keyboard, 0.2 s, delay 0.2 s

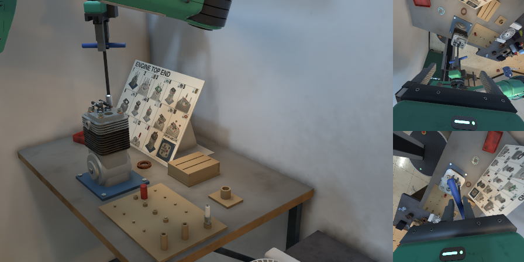R -259 215 1166, 0 100 1, 14 -1 99, 22. L -169 51 1316, -28 83 -48, 79 -9 -61, 110. Base. Camera 610, 0 38 93, 100 1 0

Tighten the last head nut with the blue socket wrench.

R> d1 r24 w2 q24 z40
